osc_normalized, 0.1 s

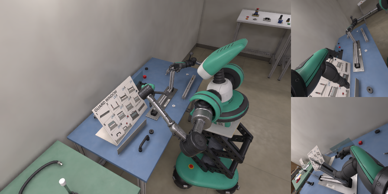R 527 -179 935, -16 97 -16, 99 16 0, 48, tips 15 15 124, 23 78 125, 7 78 125, -10 40 66, -22 39 60. L 370 354 1072, 13 -22 -97, -52 81 -26, 96, tips 15 12 123, 21 -106 124, 4 -106 125, -13 -107 122, -28 -104 102. Base. Camera -130 1019 1791, 48 -59 -65, -78 -63 -1

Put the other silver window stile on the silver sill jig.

[0.087, -0.113, 0.019, -0.183, -0.035, -0.004, 0.01, 0.000, 0.000, 0.000, 0.000, 0.000, 0.000, 0.000, 0.000, 0.000, 0.000, 0.000, 0.000, 0.000, 0.000, 0.000, 0.000, 0.000, 0.000, 0.000, 0.000, 0.000, -1.00, 0.000, 0.000, 0.000, 0.000, 0.000, 0.000, 0.000, 0.000, 0.000, 0.000, 0.000, 0.000, 0.000, 0.000, 0.000, 0.000, 0.000, 0.000]
